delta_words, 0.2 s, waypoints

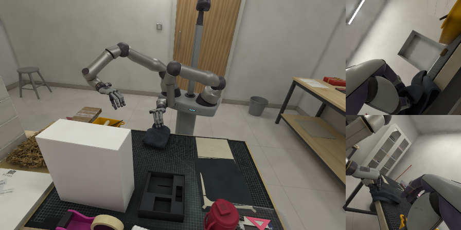R -304 534 985, 46 83 -33, 67 -56 -49, 75, tips 17 6 137, 27 97 138, 5 97 138, -16 98 134. L -45 622 912, 18 56 -81, 25 77 59, 2, tips 16 -40 138, 23 -58 139, 6 -59 139, -12 -53 134. Camera 654, 4 50 86, 100 -7 0

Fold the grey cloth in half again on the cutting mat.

R close 1t500500500i500500500m500500500r500500500 L ccw 1 close 2t501486494i500506497m500501497r499493501
